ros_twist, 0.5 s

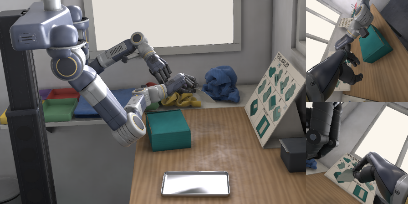R 552 126 174, 84 21 -50, 49 12 87, 0, tips 14 38 124, 23 47 124, 6 52 125, -10 43 56, -22 42 51. L 441 245 159, 39 -8 -92, -16 98 -15, 31, tips 15 -24 124, 23 -70 125, 6 -70 125, -10 -40 66, -21 -39 60. Base. Camera 217 -1714 810, 8 94 -34, 99 -11 -6

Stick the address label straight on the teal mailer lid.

right_twist: {linear: {x: -0.004, y: 0.000, z: 0.002}, angular: {x: 0.00, y: 0.00, z: 0.00}}
right_gripper: {position: 0.000}
right_thumb: {thumb_x: 0.002, thumb_y: 0.002, thumb_z: 0.000}
right_index: {index_x: 0.000, index_y: 0.000, index_z: 0.000}
right_middle: {middle_x: 0.001, middle_y: 0.002, middle_z: 0.001}
right_ring: {ring_x: 0.000, ring_y: 0.000, ring_z: 0.000}
right_little: {little_x: 0.000, little_y: 0.000, little_z: 0.000}
left_twist: {linear: {x: -0.005, y: -0.001, z: 0.002}, angular: {x: 0.00, y: -0.01, z: 0.00}}
left_gripper: {position: 0.031}
left_thumb: {thumb_x: 0.000, thumb_y: 0.000, thumb_z: 0.000}
left_index: {index_x: 0.000, index_y: 0.000, index_z: 0.000}
left_middle: {middle_x: 0.000, middle_y: 0.000, middle_z: 0.000}
left_ring: {ring_x: 0.000, ring_y: 0.000, ring_z: 0.000}
left_little: {little_x: 0.000, little_y: 0.000, little_z: 0.000}
cmd_vel: {linear: {x: -0.177, y: 0.034}, angular: {z: -0.252}}
